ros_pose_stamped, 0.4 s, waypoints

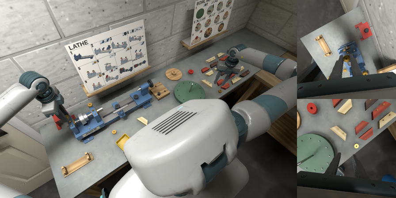R 348 -732 129, 0 1 -100, -76 -65 0, 42. L 583 209 241, 0 0 -100, 95 -30 0, 24. Base. Camera 49 83 926, 47 -34 -82, -57 -82 1
right_pose: {position: {x: 0.3479, y: -0.7320, z: 0.1288}, orientation: {x: -0.908, y: 0.419, z: 0.001, w: 0.002}}
right_gripper: {position: 0.0425}
left_pose: {position: {x: 0.5833, y: 0.2089, z: 0.2408}, orientation: {x: -0.805, y: -0.593, z: 0.002, w: 0.001}}
left_gripper: {position: 0.0237}
base: {forward: 0.0000, left: 0.0000, turn_left: 0.000}

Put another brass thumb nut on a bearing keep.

right_pose: {position: {x: 0.3290, y: -0.7874, z: 0.0612}, orientation: {x: -0.908, y: 0.419, z: -0.002, w: -0.001}}
left_pose: {position: {x: 0.6174, y: 0.2103, z: 0.2265}, orientation: {x: -0.765, y: -0.644, z: -0.003, w: -0.001}}
left_gripper: {position: 0.0000}
